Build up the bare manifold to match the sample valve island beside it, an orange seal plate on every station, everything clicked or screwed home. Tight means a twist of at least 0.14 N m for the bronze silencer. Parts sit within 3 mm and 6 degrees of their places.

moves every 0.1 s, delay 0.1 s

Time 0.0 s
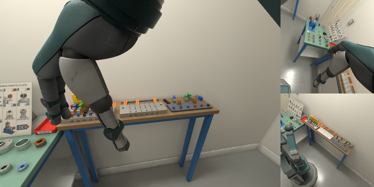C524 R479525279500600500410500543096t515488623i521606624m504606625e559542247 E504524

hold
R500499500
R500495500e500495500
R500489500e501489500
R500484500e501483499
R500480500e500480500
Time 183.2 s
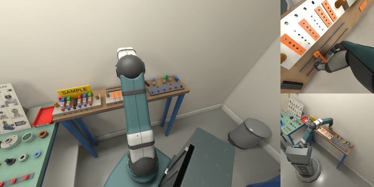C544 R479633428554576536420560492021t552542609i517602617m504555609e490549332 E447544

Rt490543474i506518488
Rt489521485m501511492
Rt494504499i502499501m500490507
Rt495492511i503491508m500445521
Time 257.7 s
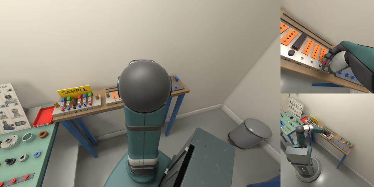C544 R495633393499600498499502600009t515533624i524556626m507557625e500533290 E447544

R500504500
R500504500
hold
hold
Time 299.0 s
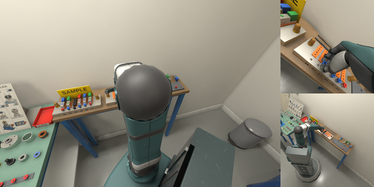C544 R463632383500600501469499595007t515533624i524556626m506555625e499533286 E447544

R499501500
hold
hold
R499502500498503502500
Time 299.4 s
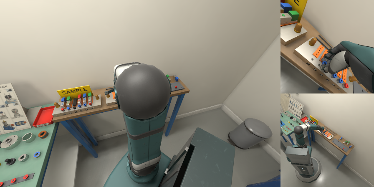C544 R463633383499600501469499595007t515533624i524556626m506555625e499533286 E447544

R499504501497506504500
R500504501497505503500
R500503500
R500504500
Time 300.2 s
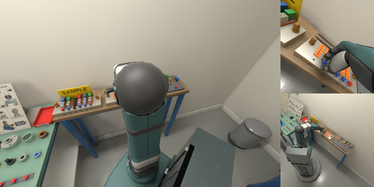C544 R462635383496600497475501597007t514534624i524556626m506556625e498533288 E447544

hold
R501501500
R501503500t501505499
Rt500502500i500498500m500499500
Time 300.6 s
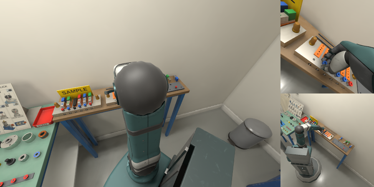C544 R462636383496600498475501597007t514534624i525556626m506557625e498533289 E447544

Rt500499500i500501500m500501500
R500500500t500497500i500503500m500504500
Rt500496500i500505500m500506500
Rt501492500i500512499m500509500
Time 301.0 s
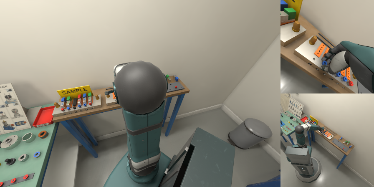C544 R463636383496600498475501597011t514532624i525558626m506558625e498533289 E447544

Rt501496500i499509499
Ri499505499
hold
Ri500499500
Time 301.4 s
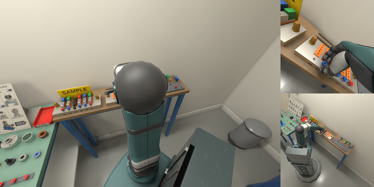C544 R463636383496600498475501597026t515526624i524567625m506567625e498533289 E447544

R500498500
R500492500
R501486499
R504487494501498499500
R508494489502496497500
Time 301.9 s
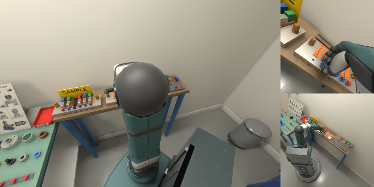C544 R463633383496600498475501597025t515526624i524567625m506567625e499533287 E447544

R508501489502496497500
R506505492501498498500
R503508497500499499500
R502509499
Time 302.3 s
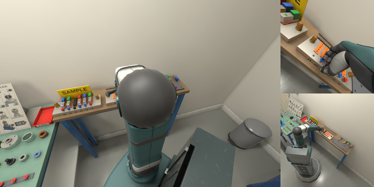C544 R465633379499600500470500596025t515526624i524567625m506567625e501533282 E447544

R501511500
R501514499
R501514499
R502513498i500504502
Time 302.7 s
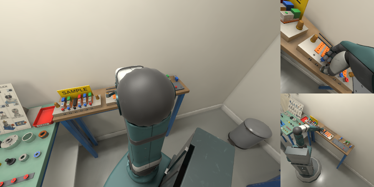C544 R465634380499600502470498595024t515526624i524564624m506567625e500533283 E447544

hold
Ri500506503
Ri501506503
Ri501507503
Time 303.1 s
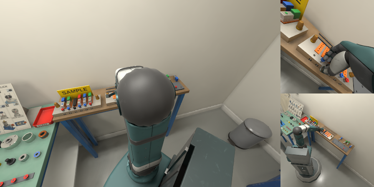C544 R465634380498600503470497595024t515526624i523564624m506567625e500533283 E447544

R503511499
R502502499i501508503
R501494501
R495494508498498499500i502507502
R490499514i501500500
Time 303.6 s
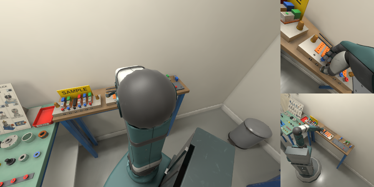C544 R465633379499600501470499595027t515526624i524570627m506567625e501533282 E447544

R492510511i500496498
R497516505500499500500
R499511500i499497499
hold
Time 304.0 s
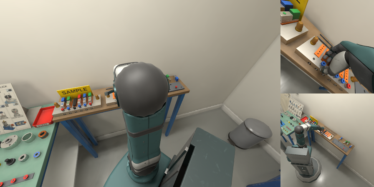C544 R463636383500600500468500595026t515526624i524568626m506567625e499533288 E447544

hold
R501500500t500505500i500495500m500496500
Ri500495500
Rt500505500i500494500m500495500
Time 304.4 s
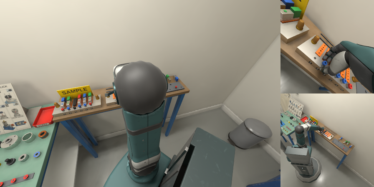C544 R462637383500600500468500595021t515529624i524564626m506565625e498533289 E447544

Rt500504500i500494500m500495500
Rt500504500i500494500m500495500
Rt500504500i500494500m500495500
Rt500499500i500499499m500495500
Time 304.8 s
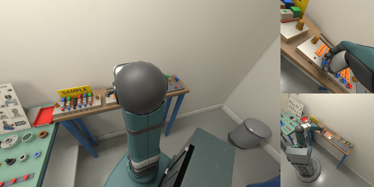C544 R462637383500600500468500595011t515533625i524559626m506559625e498533289 E447544

Rt500499500m500495500
Rt501504499i499496499m500500499
Rt501508498i499493499m500498498
Rt501510498
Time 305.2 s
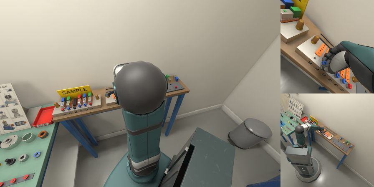C544 R462637383500600500468500595009t515533625i524558626m507557625e498533289 E447544

Rt501508498i499493498m500497499
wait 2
R500497500
R500495500
R500495500
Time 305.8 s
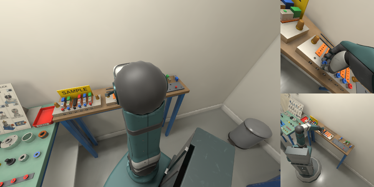C544 R462636383500600500468500595007t515534625i525557626m507557625e498533289 E447544

Rt501509497m499496498
Rt501510497i498493498m499495498
Rt502511497
Rt501508498i498494498m500496498
R500499500t501503499i500498499m500499499
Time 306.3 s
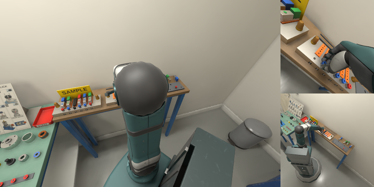C544 R462636383500600500468500595008t514534625i524556626m506557625e499533288 E447544

Rt500499500i500501500m500502500
R501500500t500497500i500504500m500504500
R501498500t500495500i500506500m500506500
R500491499t501491499i500513499m500508500
R500483499t501495500i499509499
R500486500i499505499
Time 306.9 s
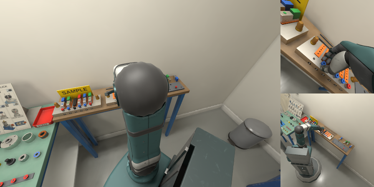C544 R462634383500600500468500595019t514529625i525563626m506563625e499533287 E447544

Rt500501500i499500500
Ri500499500
hold
R501499499t500499500m500501500
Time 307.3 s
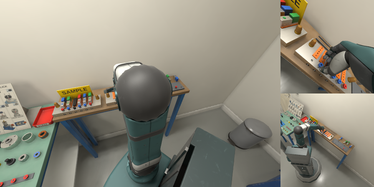C544 R462631383500600500468500595025t515527624i524568625m506566625e500533285 E447544

R505493501500501500500
R511488504500503500500
R525492508500507500500
R539499513500511500500
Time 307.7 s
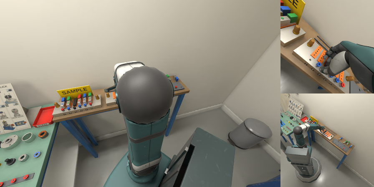C544 R464628384500600500470500595026t515526624i524567625m506567625e500533284 E447544

R553503517500515500500
R563504520500517500500
R568504522500518499500
R570505522500517499500
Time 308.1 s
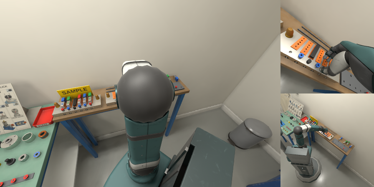C544 R484628390499600500489500599026t515526624i524567625m506567625e500533285 E447544

R571505522500517499500
R572505521500516499500
R572505521501515499500
R572505521501515499500
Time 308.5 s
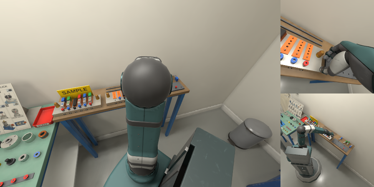C544 R511630399499600499513501599026t515526624i524567625m506567625e502533294 E447544

R572505521501514499500
R572505521500513499500
R572505520500512499500
R570505519501511499500
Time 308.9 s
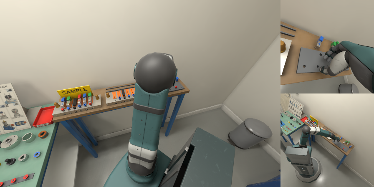C544 R539632408499600499533501595027t515526624i524567625m506567625e509536306 E447544

R565504518501510499500
R558504516501509499500
R546503513501506499500
R532502508500504499500
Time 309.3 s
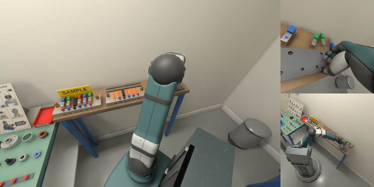C544 R564634416499600500546501589027t515526624i524567625m506567625e518542318 E447544

R517501503
R507501501
hold
hold
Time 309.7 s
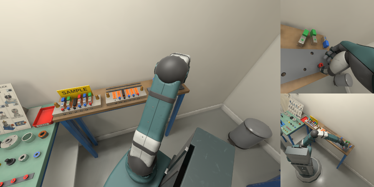C544 R573635418500600499549501587027t515526624i524567625m506567625e522545321 E447544

R501507500501501500500
R500513500
R500515500
R500513500
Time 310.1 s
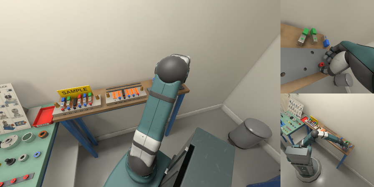C544 R573637418500600500550500587027t515526624i524567625m506567625e523546322 E447544

R500508500
R500503500
hold
Rt500505500i500496500m500495500
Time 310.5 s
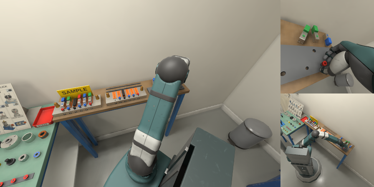C544 R573641418500600500550500587027t515526624i524567625m506567625e524547323 E447544

hold
Rt500505500i500495500m500495500
Rt500504500i500495500m500495500
Rt500504500i500495500m500495500
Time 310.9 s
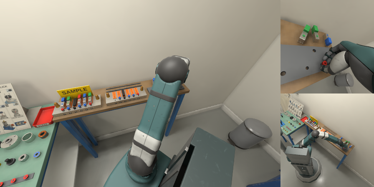C544 R573641418500600500550500587017t515531624i524563625m506562625e524547323 E447544

Rt500504500i500495500m500495500
Rt500504500i500495500m500495500
Rt500501500i500499500m500499500
Rt500505498i499499499m500498498
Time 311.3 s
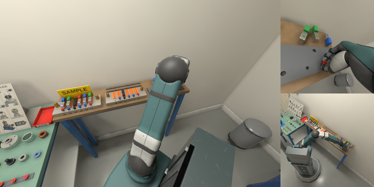C544 R573641418500600500550500587010t515533625i524558626m506557626e524547323 E447544

Rt501509497i499497499m500497498
Rt501512496i499495498m500496497
Rt501510497m500496498
Ri499494498m500495498
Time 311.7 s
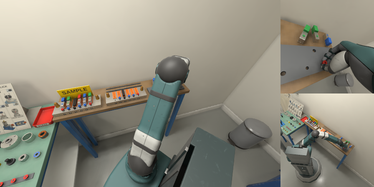C544 R573641418500600500550500587008t515535624i524558625m506557625e524547323 E447544

hold
hold
R499485500
R496471499500499500500t501509498i499495499m499496499
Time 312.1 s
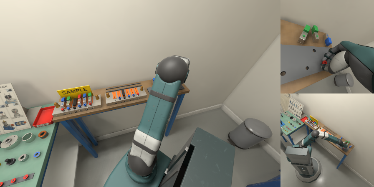C544 R573641418500600500550500587008t515535624i524558625m507557625e524547323 E447544

R482463494500497500500t501508498
R467465489500495500500m500497499
R451477484500493500500
R440491481500491500500
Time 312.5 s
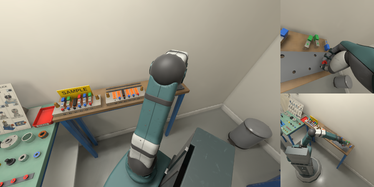C544 R564626415500600501546499589008t515535624i524558626m506557625e518541316 E447544

R433498480500489500500t501507498
R430500479500488501500
R430500478499488501500
R429501479499487501500
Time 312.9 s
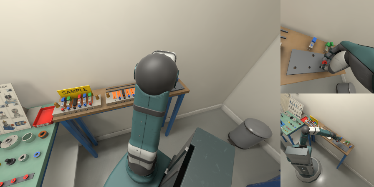C544 R537625406501600501531498595008t515535624i524558626m507557625e508535303 E447544

R428501479499485501500
R428500479499484501500
R427500479500484501500
R427500479500483501500
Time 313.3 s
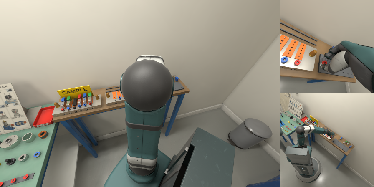C544 R509625397501600501510499599008t515535624i524558626m507557625e502533291 E447544

R426501478499482501500
R426500478499482501500
R426500478500482501500
R428500479500482501500
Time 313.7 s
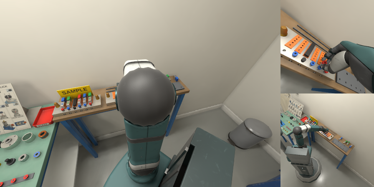C544 R481625389500600501485499599008t515535624i524558626m507557625e500533283 E447544

R435503480499483501500
R445506483499486501500
R462514488500491501500
R479519494500496501500
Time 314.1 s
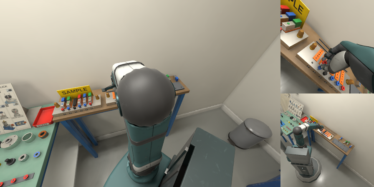C544 R458627382500600501464500593008t515535624i524558626m507557625e500533283 E447544

R490516497
R495509498
hold
R499500500500500500500
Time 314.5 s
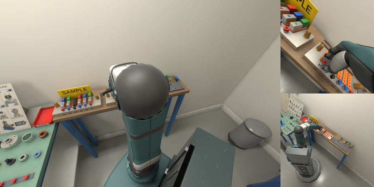C544 R455633380499600500462499592008t515535624i524558626m507557625e499533286 E447544

hold
hold
R500502500501502503500
R500505500503504505500
